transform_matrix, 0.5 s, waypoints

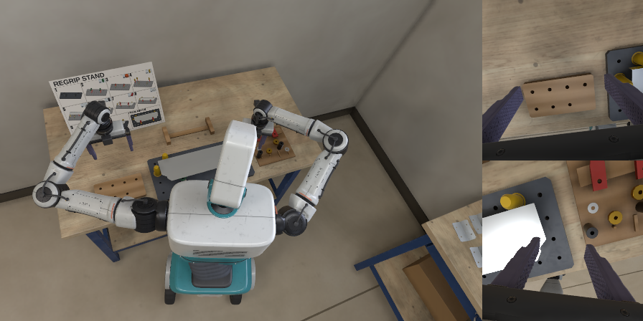R 467 -149 113, 0 0 -100, -5 -100 0, 70. L 355 422 168, 0 0 -100, 35 -94 0, 128. Base. Camera -293 88 1328, 48 -14 -87, -1 -99 15
right matrix: 0.999 -0.052 0.000 0.467 -0.052 -0.999 0.001 -0.149 0.000 -0.001 -1.000 0.113; gripper: 0.070
left matrix: 0.936 0.353 0.004 0.355 0.353 -0.936 -0.001 0.422 0.003 0.002 -1.000 0.168; gripper: 0.128
base: 0.000 0.000 0.000

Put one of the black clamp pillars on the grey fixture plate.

right matrix: 0.974 0.225 0.002 0.484 0.225 -0.974 -0.007 -0.205 0.001 0.007 -1.000 0.115; gripper: 0.066
left matrix: 0.936 0.353 0.004 0.354 0.353 -0.936 -0.001 0.422 0.003 0.002 -1.000 0.168
